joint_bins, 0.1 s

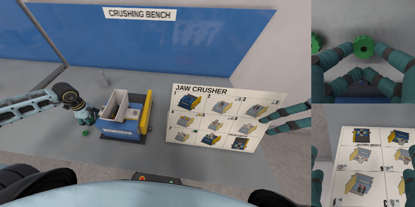R joints 90 99 -57 131 113 -114 -53, 284 -368 271, 0 0 -100, 0 100 0, 112, tips 19 -66 131, 19 66 131, -19 66 131, -19 -66 131. L joints -53 93 34 119 -97 73 29, 372 376 30, 0 -1 -100, 100 -5 1, 22, tips 19 20 131, 19 -19 130, -19 -7 127, -19 7 127. Torso joints 633. Camera 126 7 545, 60 5 -79, 9 -100 0

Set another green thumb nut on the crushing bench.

128 128 128 128 128 128 128 255 128 128 128 128 128 128 128 128 128 128 128 128 128 129 128 128 128 127 128 17 128 127 128 128 129 128 128 129 127 128 128 128 128
